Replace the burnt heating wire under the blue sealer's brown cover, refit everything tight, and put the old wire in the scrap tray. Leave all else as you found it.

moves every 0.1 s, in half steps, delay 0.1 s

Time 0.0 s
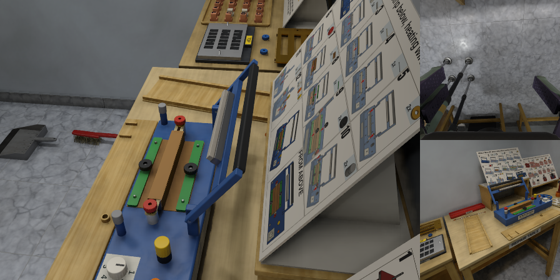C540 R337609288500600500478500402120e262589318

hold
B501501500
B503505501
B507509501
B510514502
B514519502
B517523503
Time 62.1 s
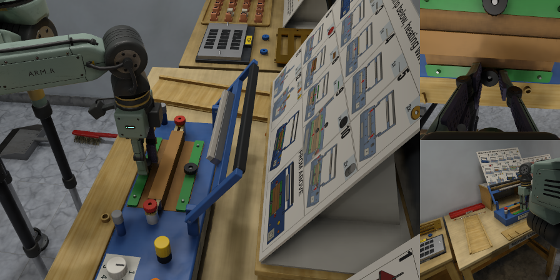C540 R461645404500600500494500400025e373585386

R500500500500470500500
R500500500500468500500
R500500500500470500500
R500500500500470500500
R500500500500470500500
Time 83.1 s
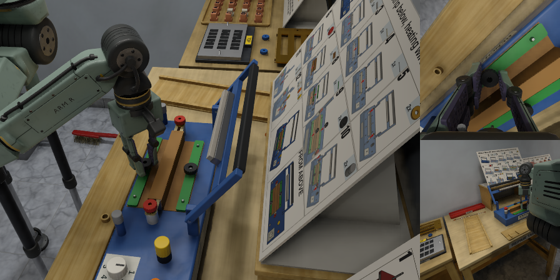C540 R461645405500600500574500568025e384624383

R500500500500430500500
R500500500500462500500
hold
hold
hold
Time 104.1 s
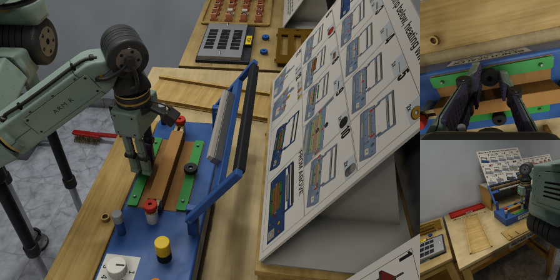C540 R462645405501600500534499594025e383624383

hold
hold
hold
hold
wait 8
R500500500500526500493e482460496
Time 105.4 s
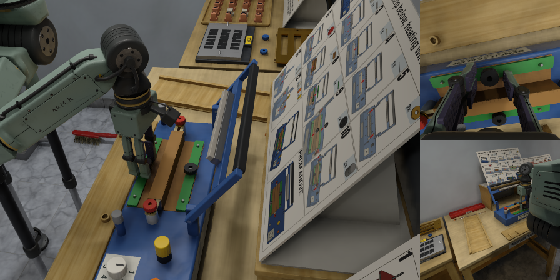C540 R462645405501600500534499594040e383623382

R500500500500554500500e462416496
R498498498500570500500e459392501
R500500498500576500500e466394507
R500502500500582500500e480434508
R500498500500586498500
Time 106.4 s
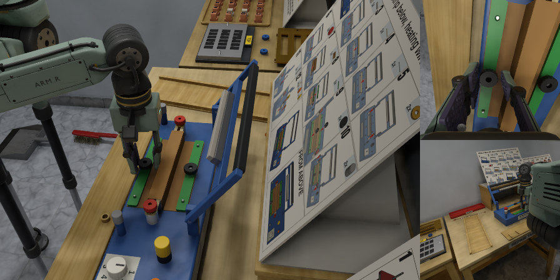C540 R462645404500600499600500490033e374595384

R500502500500594500500
R500500500500592500500e496470509
R500500500500590500500e497484505
R500498502500590500500
R502498502500584500500
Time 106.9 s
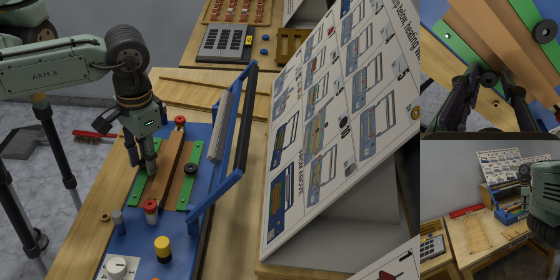C540 R462645404500600499555499416033e374588385

R500500500500582500500
R500500500500578498500e496474507
R500498500500570498500
R498500500500562500500
R498500498500536500500
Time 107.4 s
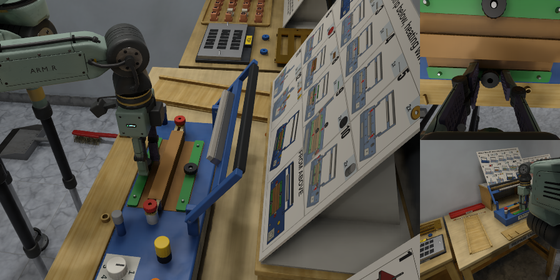C540 R462645405500600500483500401033e373583387

R500500498500512500500
hold
hold
R500500500500498500467
hold
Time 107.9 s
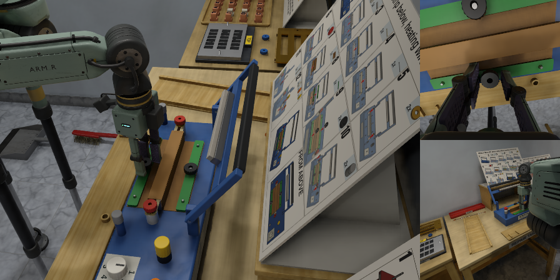C540 R462645404500600500467499406033e373582387

R500500500500500500500
hold
hold
hold
hold
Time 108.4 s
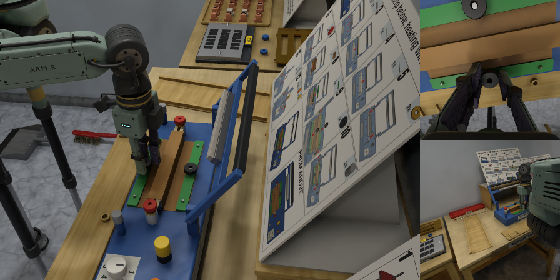C540 R462645404500600500467499406026e373582387

hold
hold
hold
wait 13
R500500500500494500500
R500500500500480500500
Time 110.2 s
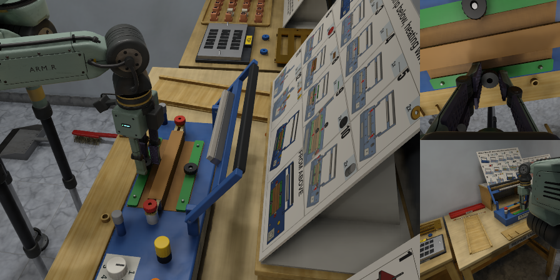C540 R462645404499600499468499405025e373582387

R500500500500472500500
R500500500500470500500
R500500500500470500500
R500500500500468500500
R500500500500468500500
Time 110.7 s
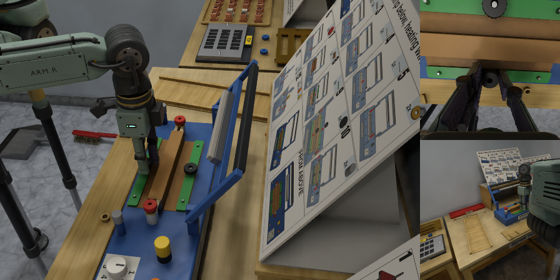C540 R462645404500600499493499400025e373585386

R500500500500470500500
R500500500500470500500
R500500500500470500500
R500500500500470502500
R498500500500470502500
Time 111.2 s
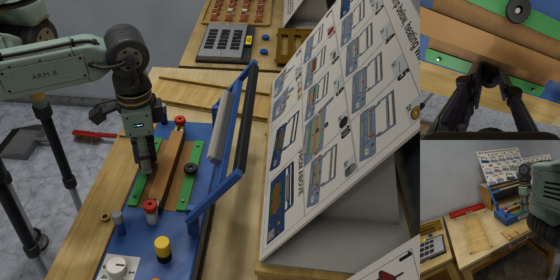C540 R462645405500600499523499403025e374589385

R498500500502470500500
R498500500502470500500
R500500500500470500500
R500500500500470500500
R500500500500470500500
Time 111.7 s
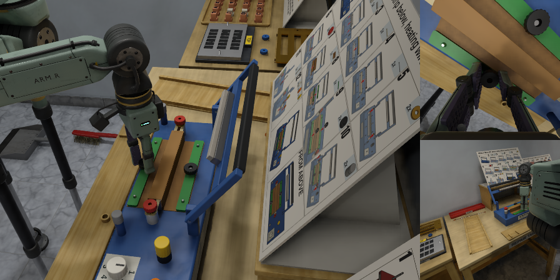C540 R462645405500600500549500413025e374592384

R500500500500470500500
R500500500500476500500
hold
hold
R500500498500494500500
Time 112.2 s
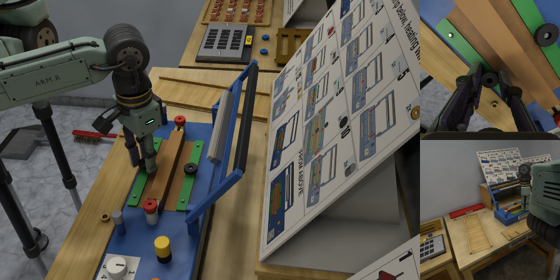C540 R462645405500600500565500424025e375595384

R498500500500468500500
R498500500500442502500
R498500500500428502500
R500500500502428500500
R500498500502426500500
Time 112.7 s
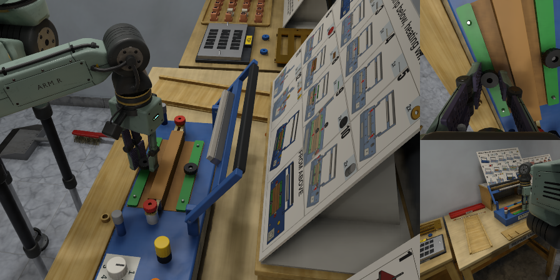C540 R462645405500600499591500460025e375599383

R500498500500428500500
R500498500500426500500
R500498500500426500500
R498498500500426500500
R498498500500426500500
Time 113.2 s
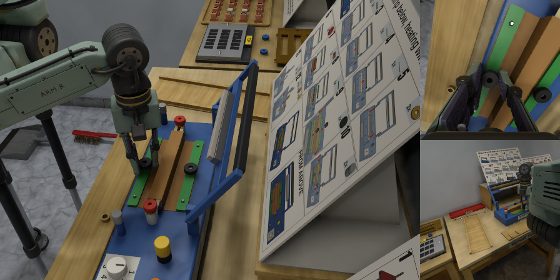C540 R461645405500600500596500527025e377606382

R500498498500426502500
R500498498500428502500
R500498500500426500500
R498500500500426500500
R498500500500432500500
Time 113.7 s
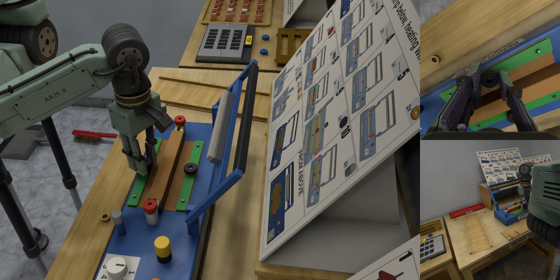C540 R461645405499600500556501583025e379611382

R500500500500460500500
R500500500500484500500
hold
hold
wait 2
Re497486497
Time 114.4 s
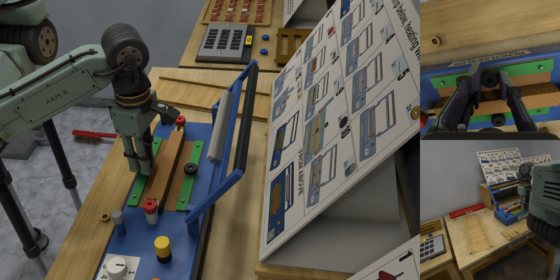C540 R461645405499600500533501595025e379614382

R500498500
Re494482499
R500496500
R500500500e504510499
hold
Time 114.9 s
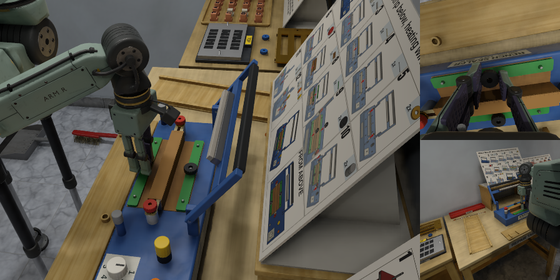C540 R461645405499600500533501595025e378610382

hold
hold
hold
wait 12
R500500500500500500515
hold
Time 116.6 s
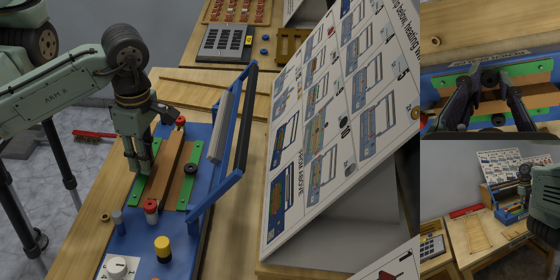C540 R461645405499600499533501594025e379612382

hold
hold
hold
hold
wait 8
R500500500500526500493e485456503
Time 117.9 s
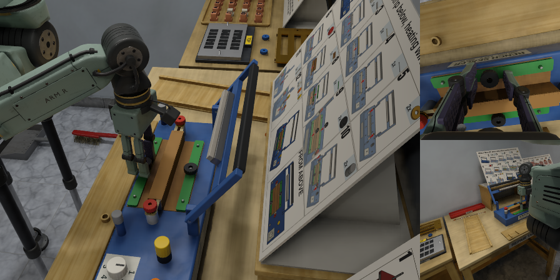C540 R461645405499600499533501594040e379612382

R500500498500554500500e474410509
R500498498500570500500e474394517
R500500498500576500500e482424515
R500500500500580500500
R498498500500586498500e490472508
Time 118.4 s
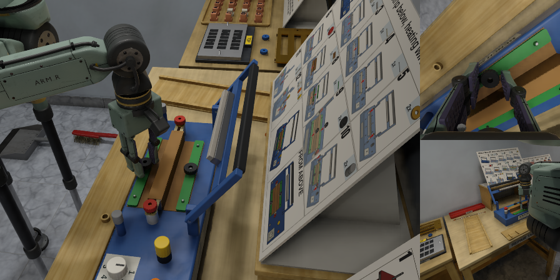C540 R461645405499600500578501563033e374594384

R498500500500588498500
R500498500500590500500
R500500502500590500500
R500500502500596500500
R500500500500594500500e496474507
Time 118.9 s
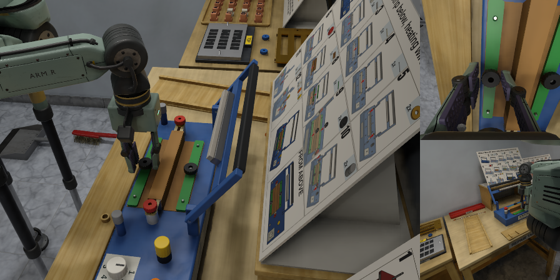C540 R461645405500600501598501482033e373588386

R502500500500594500500
R500500500500592500500e497494503
R500502498500590500500
R500502498500588500500
R500500498500586500500e499510496
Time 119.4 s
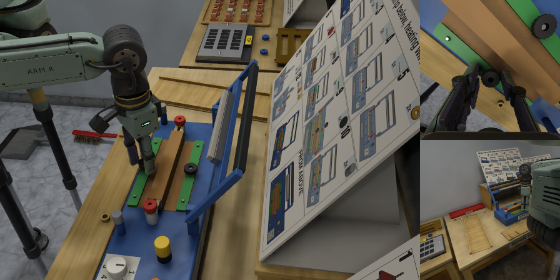C540 R461645405500600501549501413033e372584388

R498500500500582500500
R500500502500580500500
R500500502500572500500e497492503
R500500500500562500500
R500500498500538500500
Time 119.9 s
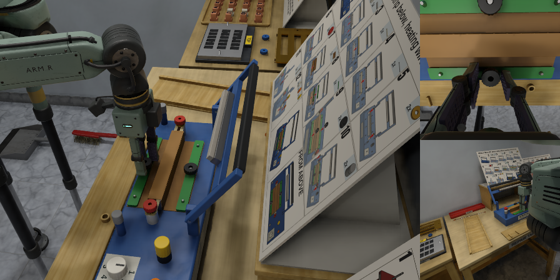C540 R461645405501600500477501403033e372583388

hold
hold
R500500500500500500467
hold
hold
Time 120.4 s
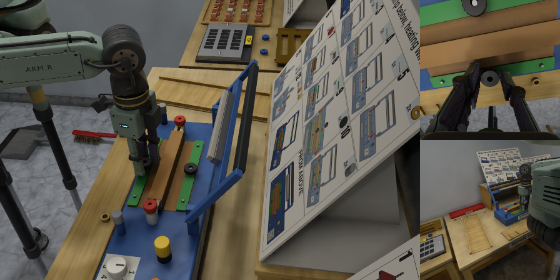C540 R461645405501600500467500406029e372582388

hold
hold
hold
hold
hold
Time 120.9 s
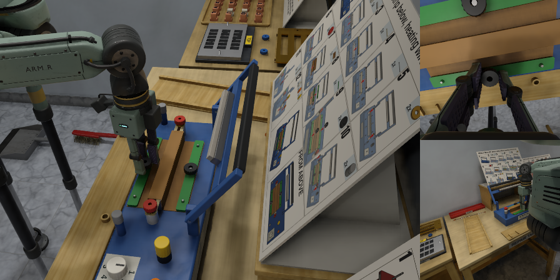C540 R461645405500600500467500406025e372582388

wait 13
R500500500
hold
hold
hold
hold
hold
hold
hold
R500500500500500500514
hold
hold
hold
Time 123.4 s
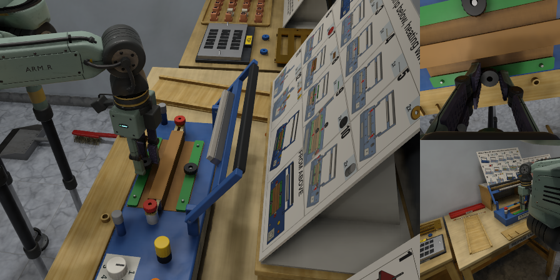C540 R461645405501600500467500406031e372582388

hold
hold
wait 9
Re503534488
Re507568479
Re511578478
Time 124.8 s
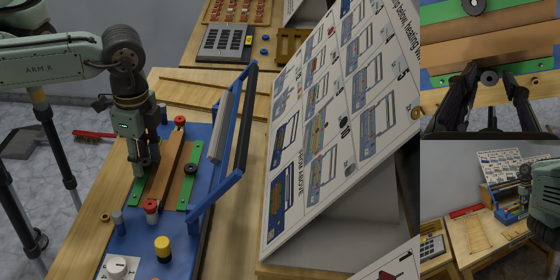C540 R461645405501600500467500406039e372585387

Re514576481
Re518578483
Re521578488
hold
Re520552494
